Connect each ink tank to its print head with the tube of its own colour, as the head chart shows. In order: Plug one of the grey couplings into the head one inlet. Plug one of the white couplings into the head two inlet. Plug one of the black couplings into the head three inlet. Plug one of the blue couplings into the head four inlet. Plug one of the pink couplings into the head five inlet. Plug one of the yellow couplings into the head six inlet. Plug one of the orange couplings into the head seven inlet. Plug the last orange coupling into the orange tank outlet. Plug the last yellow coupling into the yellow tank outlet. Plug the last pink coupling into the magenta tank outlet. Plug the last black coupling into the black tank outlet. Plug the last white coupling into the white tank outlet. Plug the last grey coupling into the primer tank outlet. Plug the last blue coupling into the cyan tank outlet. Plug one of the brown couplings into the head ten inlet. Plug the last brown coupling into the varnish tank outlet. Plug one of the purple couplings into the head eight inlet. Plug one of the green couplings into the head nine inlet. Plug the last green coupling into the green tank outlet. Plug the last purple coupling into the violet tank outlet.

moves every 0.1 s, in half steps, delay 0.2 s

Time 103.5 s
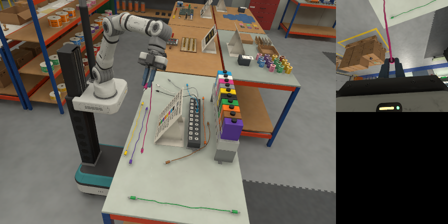C538 R484622452478580444593500463013e436594552

hold
hold
hold
hold
hold
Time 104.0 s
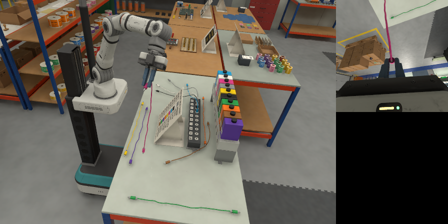C538 R484622452478580444593500463013e436594552

hold
hold
hold
hold
hold
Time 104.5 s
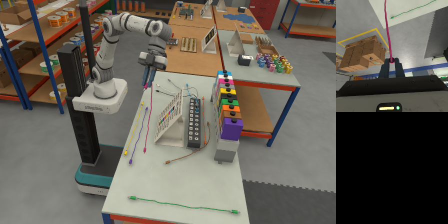C538 R484622452478580444593500463013e436594552

hold
hold
hold
hold
hold
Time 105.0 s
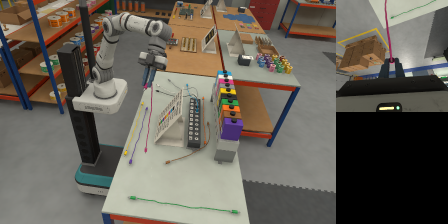C538 R484622452478580444593500463013e436594552

hold
hold
hold
hold
hold
